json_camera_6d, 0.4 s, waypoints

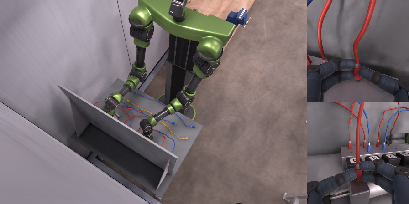R -289 128 1720, 19 62 76, 86 26 -43, 4, tips 0 -10 126, 12 11 130, -12 11 132. L -97 313 1836, -42 43 80, 72 69 2, 4, tips 0 10 126, 12 -12 130, -12 -11 131. Base. Camera 2692, -3 -42 -91
{"right": {"position": [-0.289, 0.128, 1.720], "rotation": [0.465, -0.738, 0.489, 0.865, 0.261, -0.429], "gripper": 0.004, "thumb": [0.000, -0.010, 0.126], "index": [0.012, 0.011, 0.130], "middle": [-0.012, 0.011, 0.132]}, "left": {"position": [-0.097, 0.313, 1.836], "rotation": [0.544, -0.585, 0.601, 0.724, 0.690, 0.017], "gripper": 0.004, "thumb": [0.000, 0.010, 0.126], "index": [0.012, -0.012, 0.130], "middle": [-0.012, -0.011, 0.131]}, "base": [0.000, 0.000, 0.000]}

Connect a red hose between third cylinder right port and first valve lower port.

{"right": {"position": [-0.299, 0.140, 1.711], "rotation": [0.465, -0.737, 0.491, 0.865, 0.260, -0.428], "gripper": 0.000, "thumb": [0.000, 0.008, 0.113], "index": [0.012, -0.006, 0.120], "middle": [-0.012, -0.009, 0.118]}, "left": {"position": [-0.107, 0.326, 1.824], "rotation": [0.541, -0.585, 0.604, 0.724, 0.689, 0.018], "gripper": 0.000, "thumb": [0.000, -0.007, 0.113], "index": [0.012, 0.005, 0.119], "middle": [-0.012, 0.007, 0.119]}, "base": [0.000, 0.000, 0.000]}
